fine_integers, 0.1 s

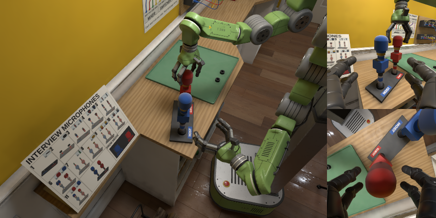R 486 22 240, 0 0 -100, 67 74 0, 80, tips 18 -48 146, 18 48 146, -18 47 146, -18 -48 147. L 366 276 205, 70 -71 0, -71 -70 0, 100, tips 19 58 147, 18 -58 146, -18 -58 147, -18 58 147. Base. Camera 435 830 946, 12 -64 -76, -98 -20 0
48606,2187,23982,11341,29294,-11,7957,1821,-4763,14627,1842,4794,14623,-1842,4735,14623,-1842,-4783,14667,36554,27616,20511,17552,-7327,17531,10005,1880,5829,14678,1842,-5776,14646,-1842,-5797,14678,-1842,5849,14670,0,0,0

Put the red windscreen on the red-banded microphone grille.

48639,2169,24565,11343,29297,2,9049,1821,-5513,14627,1842,5544,14623,-1842,5535,14623,-1842,-5533,14667,36546,27598,20515,17557,-7335,17531,10011,1885,5833,14676,1842,-5789,14676,-1842,-5853,14673,-1842,5822,14673,11,8,1
